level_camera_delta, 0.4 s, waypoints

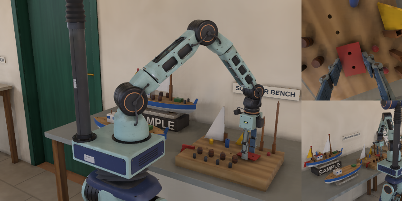R 426 583 1252, 0 100 0, 69 0 72, 57. Base. Camera 609, 0 26 97, 100 1 0

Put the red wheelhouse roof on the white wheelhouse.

R494484506500500500490 B500500500
